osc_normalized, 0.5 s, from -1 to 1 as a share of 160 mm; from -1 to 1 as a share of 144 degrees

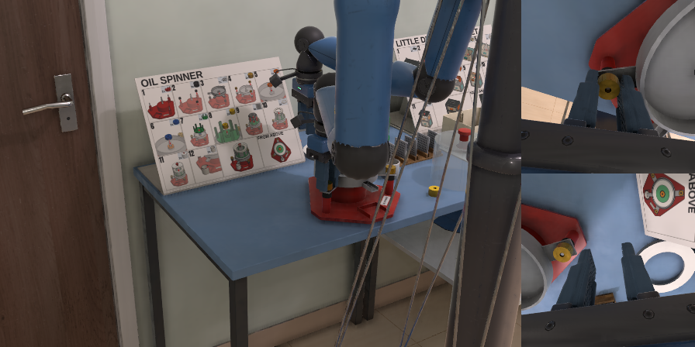R 454 -150 132, 0 0 -100, 90 -43 0, 31. L 273 17 86, 1 0 -100, -15 -99 0, 24. Base. Camera -515 1176 749, 59 -69 -42, -76 -65 -1

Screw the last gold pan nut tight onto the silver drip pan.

[0.000, 0.000, 0.000, 0.000, 0.000, 0.000, 0.33, 0.003, -0.002, -0.002, 0.000, 0.000, -0.132, 0.17, 0.000, 0.000, 0.000]
